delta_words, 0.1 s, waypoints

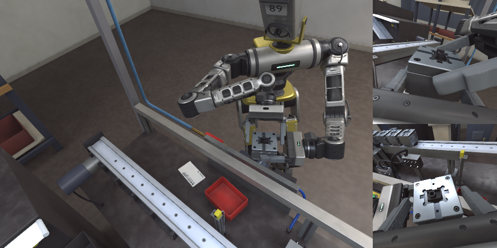R 167 640 510, -17 56 -81, -98 1 21, 101. L 168 672 503, -97 9 21, 21 0 98, 80. Camera 967, -11 71 70, 99 16 0

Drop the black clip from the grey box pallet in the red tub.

R up 13 away 2 tipnear 1 tipleft 1 L right 1 up 2 away 1 tipaway 0 close 10
